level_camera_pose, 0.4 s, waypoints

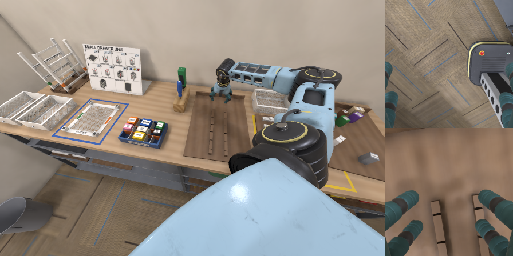R 164 498 602, 8 95 30, 96 1 -28, 60, tips 19 -38 131, 19 38 131, -19 38 131, -19 -38 131. L -534 255 -113, 0 100 0, 75 0 66, 112, tips 19 66 131, 19 -66 131, -19 -66 131, -19 66 131. Base. Head -41 53. Camera 1398, 0 80 60, 100 0 0
R541625401508595530596501472060t500500500i500500500m500500500r500500500 L366564222500600500575500566112t500500500i500500500m500500500r500500500 B500500500 E500500

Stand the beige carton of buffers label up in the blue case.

R580625418514589543595500469060r500499500 E501500
